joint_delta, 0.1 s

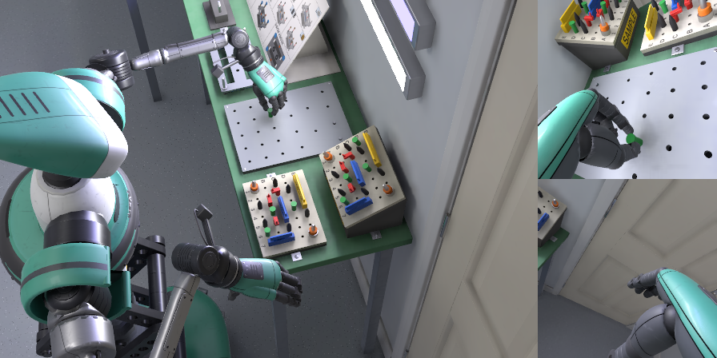R joints 101 84 -71 144 -100 87 -120, 350 -225 341, 0 0 -100, 100 0 0, 96, tips 15 -12 123, 21 106 124, 4 106 125, -13 107 122, -28 104 102. L joints 6 53 2 78 88 -70 -67, 442 447 31, 2 -3 -100, -66 75 -3, 3, tips 15 -35 125, 15 -61 126, 7 -44 74, -10 -40 66, -22 -39 59. Torso joints 334. Base. Camera 336 -831 1652, 4 55 -84, 99 -14 -4

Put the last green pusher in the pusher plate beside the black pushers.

Rt500500500 L500500500500500500500497t501494497i501505497m500500498r500500498l501500499 B500500500
